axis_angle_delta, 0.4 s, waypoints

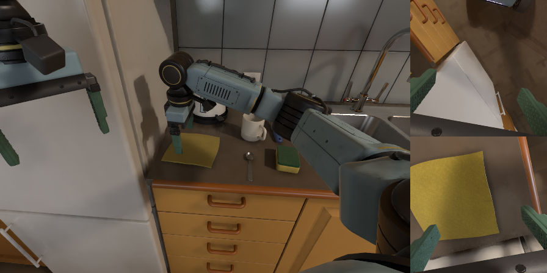R 515 -336 97, 5 -7 -100, -61 79 -9, 110. L 418 -52 272, 0 0 -100, 0 100 0, 110. Camera 88 -57 449, 63 -53 -57, -64 -76 0

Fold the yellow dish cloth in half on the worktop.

right position: -0.3 0.3 -2.9; rotation: 0.03 0.11 -0.99 0.2; gripper: 7.0
left position: 0.0 0.0 0.0
